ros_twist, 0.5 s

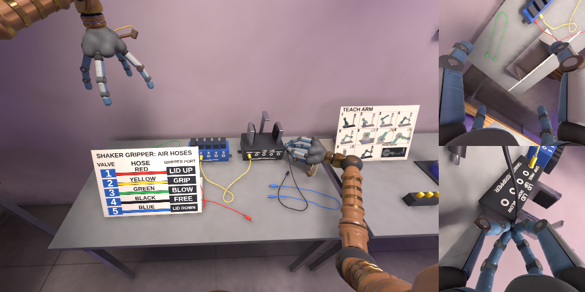R 809 -400 97, 67 71 -23, 37 -4 93, 7, tips 0 -17 178, 17 5 177, 1 9 173, -10 -2 173. L 765 335 477, 0 0 -100, 0 -100 0, 195, tips 0 110 179, 110 0 179, 0 -110 179, -110 0 179. Base. Camera 120 -4 781, 72 -3 -70, -4 -100 0

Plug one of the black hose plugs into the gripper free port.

right_twist: {linear: {x: -0.001, y: 0.009, z: 0.011}, angular: {x: -0.43, y: -0.01, z: -0.06}}
right_gripper: {position: 0.000}
right_thumb: {thumb_x: 0.000, thumb_y: 0.008, thumb_z: -0.005}
right_index: {index_x: -0.012, index_y: 0.004, index_z: -0.008}
right_middle: {middle_x: -0.001, middle_y: -0.011, middle_z: -0.007}
right_ring: {ring_x: 0.012, ring_y: -0.001, ring_z: -0.007}
left_twist: {linear: {x: 0.000, y: 0.000, z: 0.000}, angular: {x: 0.00, y: 0.00, z: 0.00}}
left_gripper: {position: 0.195}
left_thumb: {thumb_x: 0.000, thumb_y: 0.000, thumb_z: 0.000}
left_index: {index_x: 0.000, index_y: 0.000, index_z: 0.000}
left_middle: {middle_x: 0.000, middle_y: 0.000, middle_z: 0.000}
left_ring: {ring_x: 0.000, ring_y: 0.000, ring_z: 0.000}
cmd_vel: {linear: {x: 0.000, y: 0.000}, angular: {z: -0.002}}
